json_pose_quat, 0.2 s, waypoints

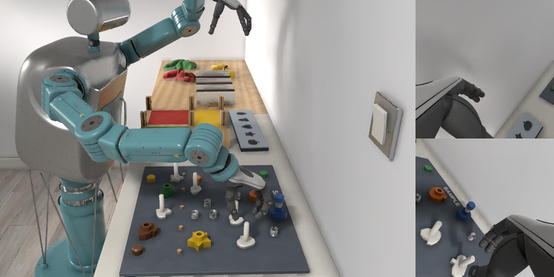R 667 -492 99, 0 0 -100, 91 42 0, 34, tips 15 22 124, 21 71 125, 4 72 125. L 561 81 413, 0 0 -100, -100 0 0, 96, tips 15 12 123, 21 -106 124, 4 -106 125. Base. Camera 702 -1308 652, -14 90 -41, 99 15 0
{"right": {"position": [0.667, -0.492, 0.099], "rotation": [0.001, -0.537, -0.843, 0.001], "gripper": 0.034, "thumb": [0.015, 0.022, 0.124], "index": [0.021, 0.071, 0.125], "middle": [0.004, 0.072, 0.125]}, "left": {"position": [0.561, 0.081, 0.413], "rotation": [0.000, -0.707, 0.707, 0.000], "gripper": 0.096, "thumb": [0.015, 0.012, 0.123], "index": [0.021, -0.106, 0.124], "middle": [0.004, -0.106, 0.125]}, "base": [0.000, 0.000, 0.000]}

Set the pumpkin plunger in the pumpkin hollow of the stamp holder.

{"right": {"position": [0.668, -0.490, 0.090], "middle": [0.004, 0.071, 0.126]}, "left": {"position": [0.562, 0.081, 0.413]}}
